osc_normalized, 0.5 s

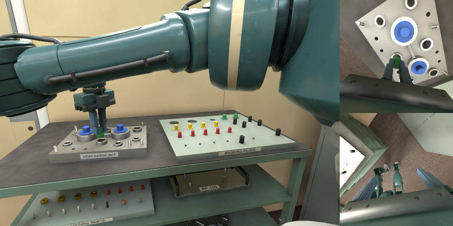R 341 -187 248, 0 0 -100, 0 -100 0, 110. L 152 606 81, 0 0 -100, 98 -21 0, 16. Base. Camera -270 210 292, 90 33 -29, 34 -94 -1

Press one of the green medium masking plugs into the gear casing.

[0.000, 0.000, 0.000, 0.000, 0.000, 0.000, -1.00, 0.004, -0.005, -0.079, 0.000, 0.000, 0.000, 1.00, 0.000, 0.000, 0.000]
